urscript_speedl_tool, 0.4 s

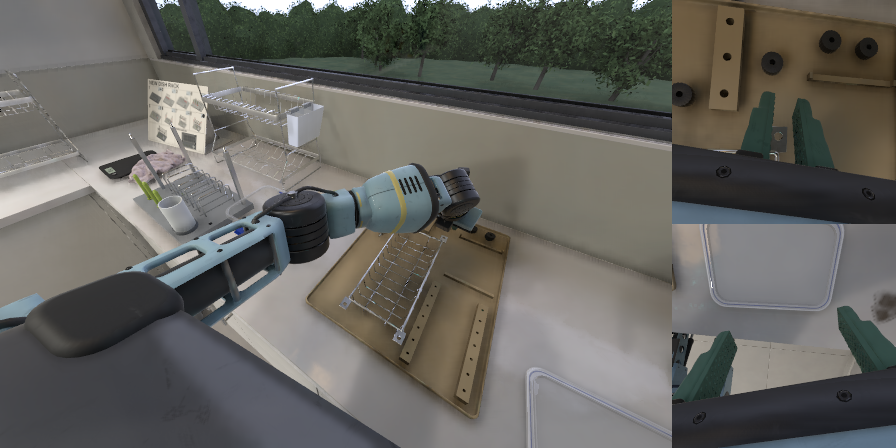R 456 246 -23, 0 100 0, 97 0 -26, 90. L 316 421 453, 41 80 44, 74 0 -68, 18. Base. Head 26 43. Camera 1354, 0 68 73, 100 0 0

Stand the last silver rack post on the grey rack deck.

speedl(in_tool([0.000, 0.000, 0.000, 0.00, 0.00, 0.00]), a=5) # right
rq_move(48) # right
speedl(in_tool([-0.073, -0.223, -0.032, 0.11, -0.17, -0.14]), a=5) # left
rq_move(204) # left
set_base([0.000, 0.000, 0.000])
set_head([0.00, 0.00])
